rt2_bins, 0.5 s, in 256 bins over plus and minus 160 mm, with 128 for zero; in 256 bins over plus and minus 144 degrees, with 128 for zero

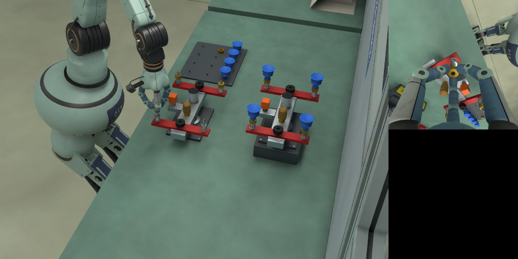R 289 -208 139, 0 0 -100, -49 87 0, 15, tips 0 -15 146, 14 8 145, -14 8 146. Base. Camera 808 -1449 1230, -23 71 -66, 96 30 -1

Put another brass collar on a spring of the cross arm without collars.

0 128 128 123 128 128 128 254 128 128 128 128 128 128 128 128 128 128 128 128
